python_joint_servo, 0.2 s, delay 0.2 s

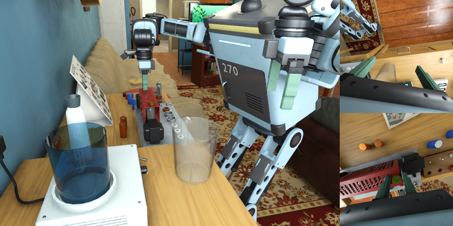R joints 127 57 -107 123 -85 82 81, 410 -253 186, 0 0 -100, -29 -96 0, 33. L joints 129 79 -77 128 -68 111 -162, 326 364 332, 0 0 -100, 57 82 0, 110. Torso joints 448. Base. Camera 757 692 496, -41 -82 -40, -90 44 1
right.servo_j([2.223, 0.991, -1.867, 2.143, -1.479, 1.440, 1.420])
right.gripper.move(0.033)
left.servo_j([2.253, 1.385, -1.344, 2.234, -1.186, 1.936, -2.824])
left.gripper.move(0.110)
torso.move(0.448)
base.move(0.000, 0.000, 0.000)

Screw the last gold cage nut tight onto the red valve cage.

right.servo_j([2.206, 0.994, -1.842, 2.149, -1.487, 1.453, 0.468])
left.servo_j([2.255, 1.384, -1.342, 2.233, -1.184, 1.938, -2.823])
